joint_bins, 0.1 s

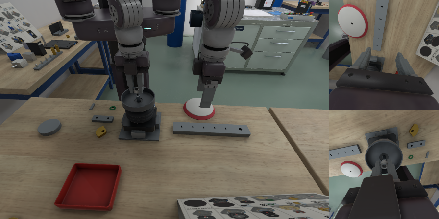R joints -25 32 23 98 0 26 45, 412 -28 197, 0 0 -100, -34 -94 0, 21. L joints -4 41 23 74 0 42 -106, 531 161 212, 0 0 -100, 94 -35 0, 70. Torso joints 881. Base. Camera 851 -71 499, -69 23 -68, 30 95 2

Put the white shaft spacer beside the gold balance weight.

130 126 129 130 128 126 126 1 127 127 129 129 128 127 129 191 128 128 128 128
